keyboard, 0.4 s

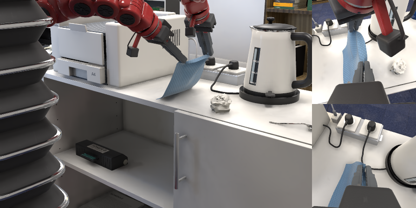R 159 243 1338, 27 82 51, 88 0 -48, 7. L 71 244 1232, 59 65 48, 63 0 -77, 2. Camera 1180, 0 29 96, 100 0 0

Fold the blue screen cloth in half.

R> d6 r42 s5 x1 L> d5 r41 s5 x1
